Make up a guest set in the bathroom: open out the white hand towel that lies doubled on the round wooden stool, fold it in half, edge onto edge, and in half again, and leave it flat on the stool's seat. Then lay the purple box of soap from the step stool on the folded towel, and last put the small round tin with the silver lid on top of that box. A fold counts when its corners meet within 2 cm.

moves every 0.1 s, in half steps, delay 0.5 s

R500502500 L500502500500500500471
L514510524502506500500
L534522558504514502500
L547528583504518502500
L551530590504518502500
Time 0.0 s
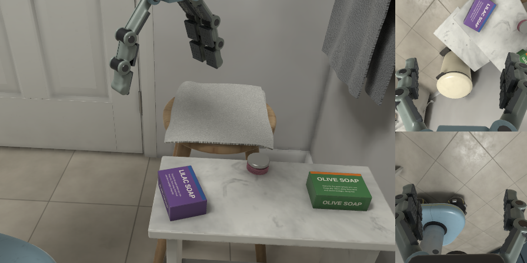C534 R435563190499600500427500432104e382492248 L493550348499600500573501569104e457512416

L551530590506520503500
L551528588506520503500
L551528588506518503500
L551530588506518503500
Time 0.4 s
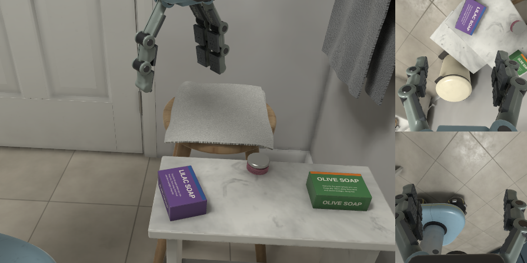C534 R435563190499600500427500432104e382491248 L498553356498600502577500564078e460506422

L551530588506520503500
L551528588506520503500
L551528590506520501500
L549528590506518501500
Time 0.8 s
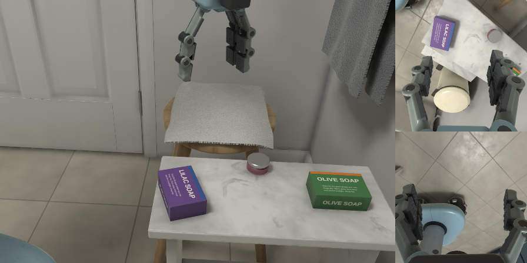C534 R435563190499600500427500432104e382491248 L509559375497600506585500552075e471485437

L538528593506518501500
L530524596508520501500
L521522601508520501500
L517522602508518501500
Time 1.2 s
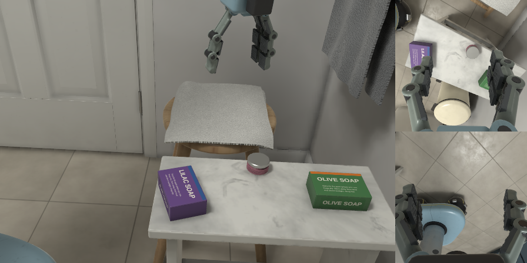C534 R435563190499600500427500432104e382491248 L520565394495599510592500539075e475473441

L513520604508518499500
L513520604508518499500
L515520602508518501500
L515522602508518501500
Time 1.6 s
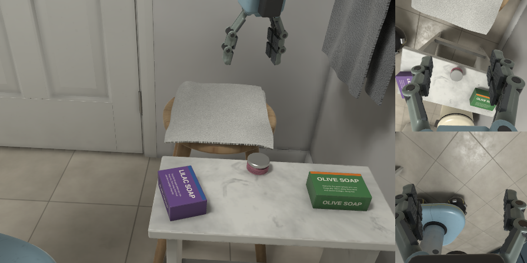C534 R435563190499600500427500432104e382491248 L527571415496599515597500525075e476469442

L513522604508520501500
L515520604508520499500
L510516577506514499500
L504510535
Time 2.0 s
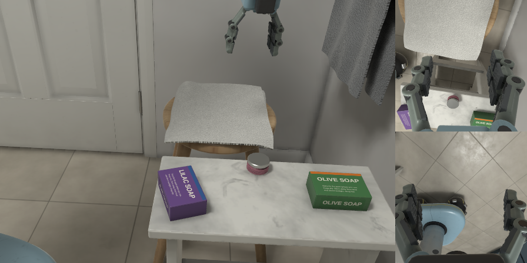C534 R435563190499600500427500432104e382491248 L530575437498598520599500512075e476465444

hold
hold
hold
hold
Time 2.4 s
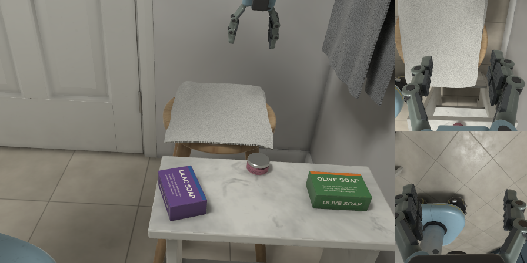C534 R435563190499600500427500432104e382491248 L533578459500597525600500498075e473471444

hold
L498504500
hold
L500504500
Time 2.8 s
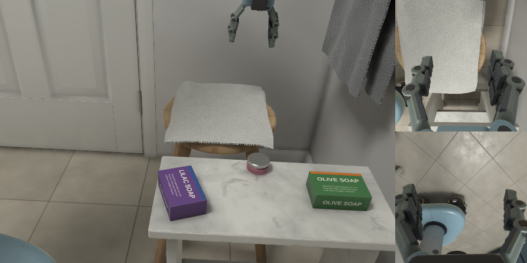C534 R435563190499600500427500432104e382491248 L533579462501597526600500497075e472473444

hold
hold
hold
R500512500e500510500 L500510500e502504500
R500526500e500528500 L500524500e504516500
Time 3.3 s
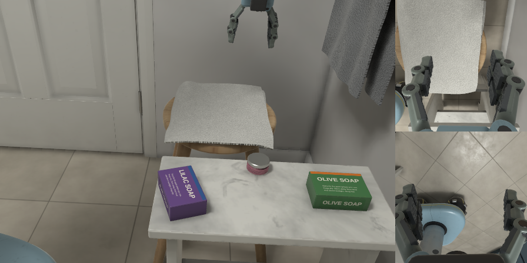C534 R435563190499600500427500432104e382491248 L533579461501597526600500497075e472473444

R498542502e498546502 L500540500e504530500
R498550500e500550500 L500550500e502542496
R500554500e500548498 L500552502e501548494
R500548500500500500500e500548498 L500546500e504540496
R500544500e500550500 L500542500e504532498
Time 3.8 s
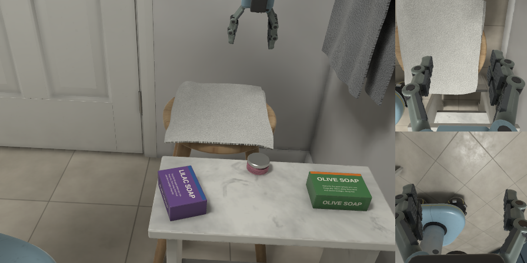C534 R435564190499600500427500432104e383492248 L533581462501597526600500497075e472474444

R500542500e500550500 L500542500500500500500e506532499
R500542500e500552500 L500542502e506534499
R500542500e498552502 L500542502e506532499
R500540500e498552500 L500540500e506530499
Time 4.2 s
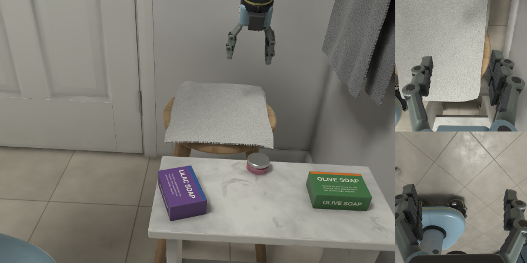C534 R435575191499600501427500432104e382502248 L533591462501597526600500497075e472484443

R500538500e500550500 L500538500e508528499
R500538500e500550500 L500538500e508526499
R500540500e500552500 L500542500e506530499
R500538500e498554500 L500540498e508528499
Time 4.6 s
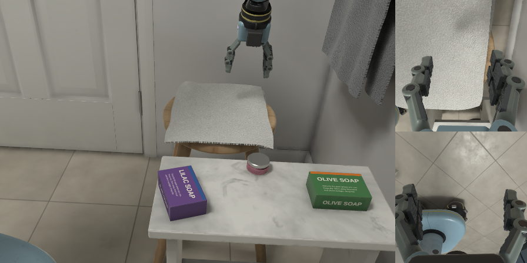C534 R435584191499600501427500432104e382513248 L533599462501597526600500497075e472492442

R500528498e498554502 L502530498e514512501
Re498536500 L502516498e514498501
Le506494501
hold
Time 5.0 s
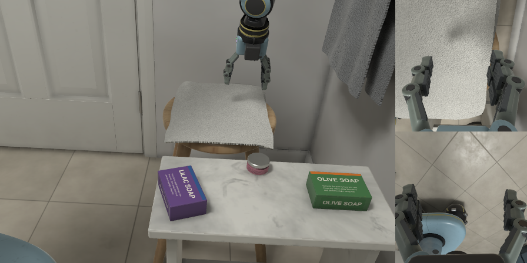C534 R435592191499600501427500432104e382524248 L533607462501596526600500497075e473499442

hold
R500504500
hold
L503510494490500501500
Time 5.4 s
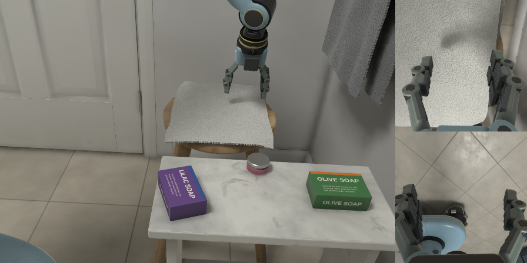C534 R435596190499600500427500432104e382534248 L533612461501596526600500497075e476502442

L503522486476500501500
L506530481466500500500
L506530481464500500500
L506522485474500499500
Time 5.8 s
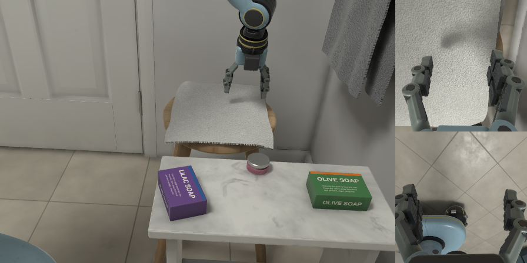C534 R435596190499600501427500432104e382534248 L533612461501597526600500497075e476502442

L503512492
hold
L500502502
hold
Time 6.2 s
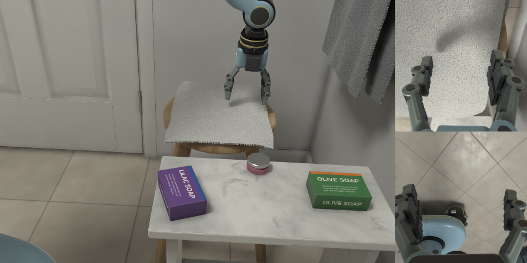C534 R435596190499600501427500432104e382534248 L534617458500600508600500497075e474508440

L500506502
L502510502
L502514500
L500514500
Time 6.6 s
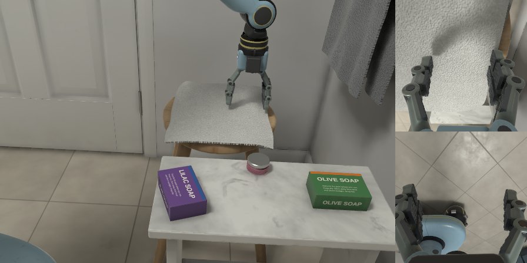C534 R435596190499600501427500432104e382534248 L535618457500600500600500497075e474513437

L500514500
L500514500
L500514502
L500514500
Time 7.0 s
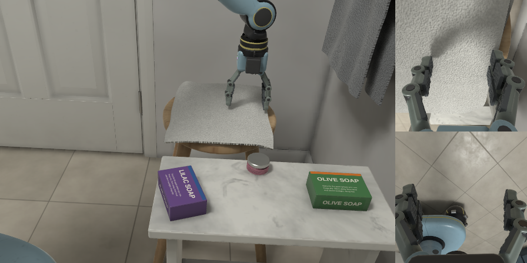C534 R435596190499600501427500432104e382534248 L535619457500600500600500497075e475514436

L502514500
L500502500
hold
hold
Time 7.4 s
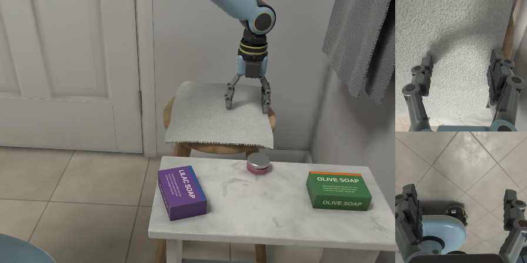C534 R435596190499600501427500432104e382534248 L535622457500600500600500497075e475518434

hold
hold
hold
hold
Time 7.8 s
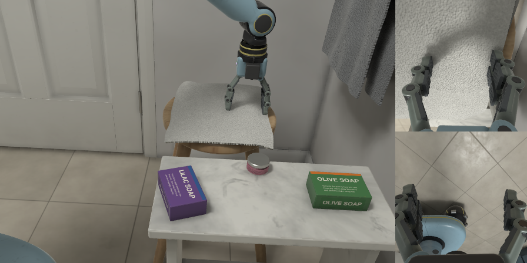C534 R435596190499600501427500432104e382534248 L534623457500600500600500497075e475519432

hold
L500506500
hold
L500506500500500500490
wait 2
L500506502
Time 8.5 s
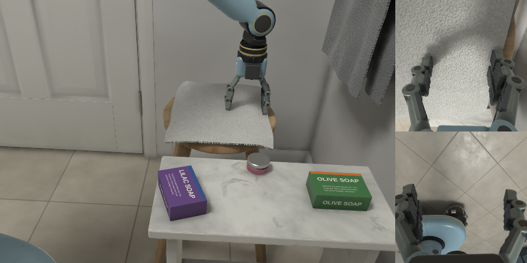C534 R435596190499600501427500432104e382534248 L535623457500600500600500497075e475519433

L500508502500500500497
hold
L498508502500500500490
hold
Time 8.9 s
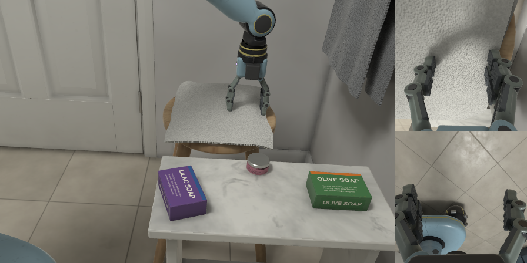C534 R435596190499600501427500432104e382534248 L535623457500600500600500497065e475519432

L500506500
hold
L500508500500498500490
L500508500500498500490
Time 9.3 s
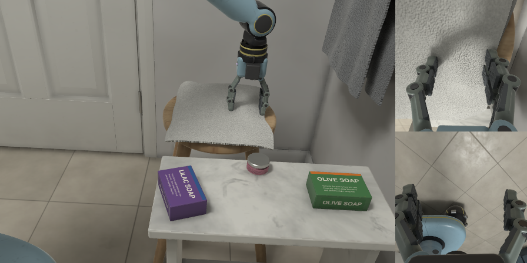C534 R435596190499600501427500432104e382534248 L535623457500600500600500496061e475519432

L500508500500500500500
L500508500500500500497
L500506500
hold
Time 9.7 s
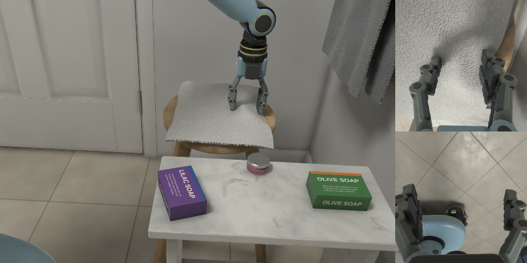C534 R435596190499600501427500432104e382534248 L535623457500600500600500497052e475519432

L500508500498500500490
L500506500498500500490
hold
L500508500500500500497
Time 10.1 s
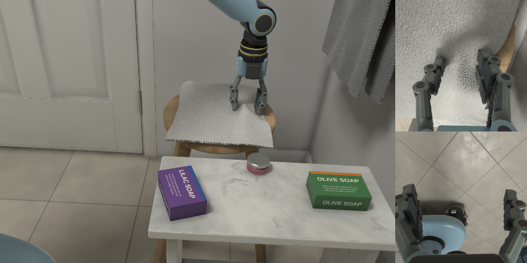C534 R435596190499600501427500432104e382534248 L535623457500600500600500497043e475519432

hold
hold
L500506500500502498490
hold
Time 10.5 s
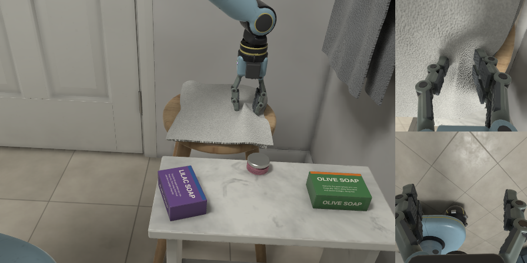C534 R435596190499600501427500432104e382534248 L535622457500600500600500497034e476519432

L500508500500500500500
L500506500500498500497
L500506500
hold
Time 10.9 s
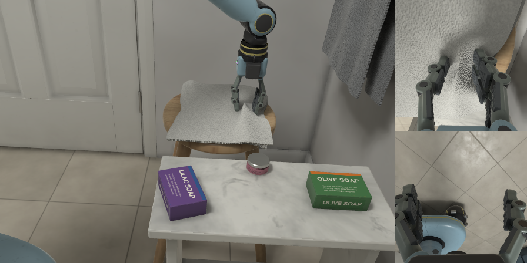C534 R435596190499600501427500432104e382534248 L534622457500600500600500497031e476519432

L500508500500500502490
hold
L498506500498500500500
hold
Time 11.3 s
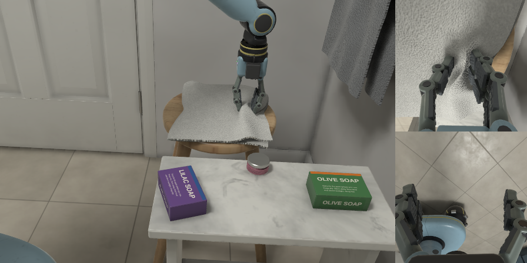C534 R435596190499600501427500432104e382534248 L535622457500600500600500497021e475518433

L498508500500500500494
L500508500500500500494
L500506500500500500495
L500506500500500500495
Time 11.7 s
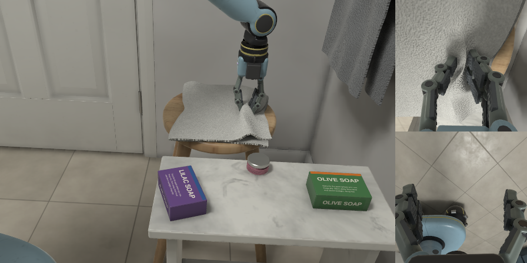C534 R435596190499600501427500432104e382534248 L535623457500600500600500497012e476519432

L500506502500500500495
hold
L498508500
hold
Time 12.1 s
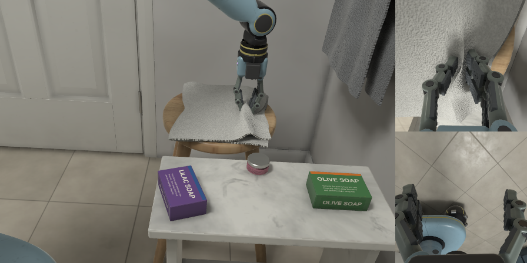C534 R435596190499600501427500432104e382534248 L535623457500600500600500497009e475519432

hold
hold
hold
hold
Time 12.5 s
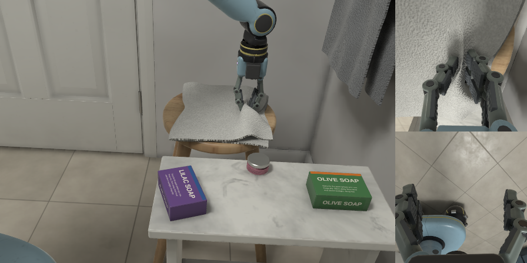C534 R435596190499600501427500432104e382534248 L535623457500600500600500497008e475519432

L486486502499500506500
L470470503499500512500
L453462503498500518500
L450464501498500520500
L466478500
L486492501499500506500
hold
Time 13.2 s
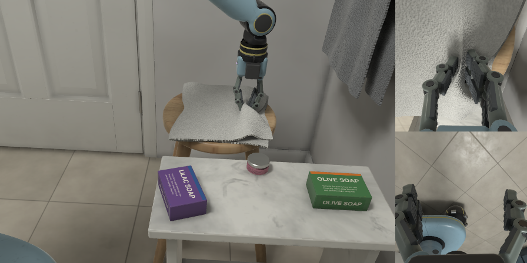C534 R435596190499600501427500432104e382534248 L534621457499600500600501497008e475517434

hold
hold
L500504500
hold
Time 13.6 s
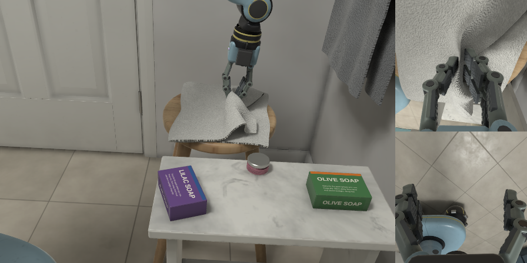C534 R435596190499600501427500432104e382534248 L525614457489599500599511496008e474505442

L500502500
hold
hold
hold
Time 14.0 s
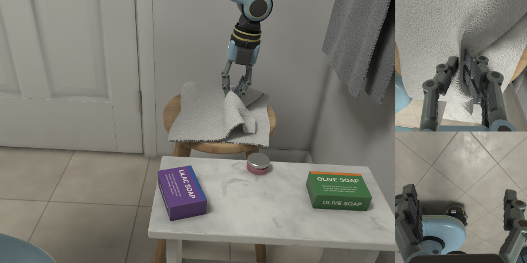C534 R435596190499600501427500432104e382534248 L525614457487599500599513496008e474505441

hold
hold
R500494500 L502498500
R500478498e500478500 L502484498e500478502
